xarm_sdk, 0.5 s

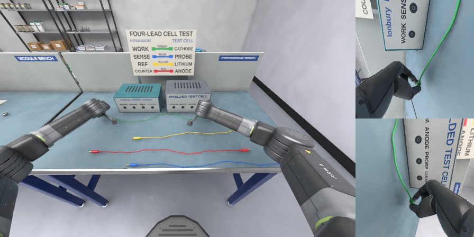R 655 -206 44, 21 -68 -71, 95 30 0, 0, tips 15 38 124, 16 58 126, 7 45 62, -10 42 56, -22 42 51. L 652 477 44, 15 69 -71, -98 21 0, 0, tips 17 -35 124, 16 -55 125, 6 -45 63, -10 -43 56, -22 -42 51. Base. Head 0 40. Camera 103 1 523, 73 0 -68, 0 -100 0
right.set_servo_cartesian([655.1, -205.5, 44.3, 180.0, 45.1, 107.4])
right.set_gripper_position(0)
right.move_thumb(15.0, 37.5, 123.6)
right.move_index(15.8, 57.9, 125.6)
right.move_middle(6.7, 45.5, 61.6)
right.move_ring(-10.0, 42.2, 55.7)
right.move_little(-22.0, 42.3, 50.5)
left.set_servo_cartesian([651.5, 477.1, 44.4, 179.9, 45.0, -102.4])
left.set_gripper_position(0)
left.move_thumb(17.0, -34.9, 124.0)
left.move_index(16.2, -54.8, 125.4)
left.move_middle(6.4, -45.0, 62.6)
left.move_ring(-10.1, -42.7, 55.7)
left.move_little(-22.0, -42.1, 50.7)
base.move(0.0, 0.0, 0.0)
head.move(-0.1, 40.0)

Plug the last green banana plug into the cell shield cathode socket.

right.set_servo_cartesian([646.0, -193.0, 49.9, 180.1, 45.0, 122.8])
right.set_gripper_position(4)
right.move_thumb(19.2, 55.6, 116.6)
right.move_index(20.1, 37.0, 116.7)
right.move_middle(6.7, 45.5, 62.5)
right.move_ring(-10.2, 43.3, 55.3)
right.move_little(-21.4, 41.5, 50.9)
left.set_servo_cartesian([642.0, 442.4, 52.3, 180.1, 44.6, -118.9])
left.set_gripper_position(1)
left.move_thumb(19.0, -54.3, 116.8)
left.move_index(20.2, -36.0, 117.4)
left.move_middle(6.4, -46.1, 61.5)
left.move_ring(-10.1, -43.7, 54.7)
left.move_little(-22.1, -42.1, 49.7)
base.move(0.0, -0.1, 0.0)
